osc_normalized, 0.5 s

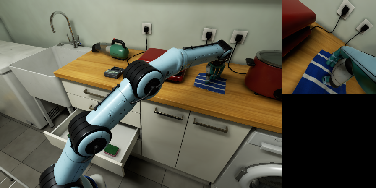R 495 -868 502, 0 0 -100, 63 -78 0, 43, tips 18 25 148, 25 86 150, 5 87 149, -15 87 145, -33 89 130. Camera -63 -197 1000, 73 -29 -62, -38 -92 -2

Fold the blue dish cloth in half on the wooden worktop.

[-0.002, 0.002, -0.022, 0.000, 0.000, 0.000, 0.57, 0.001, 0.035, -0.004, 0.000, -0.057, -0.001, 0.000, -0.054, -0.004, 0.000, -0.060, 0.000, -0.001, -0.052, 0.000]
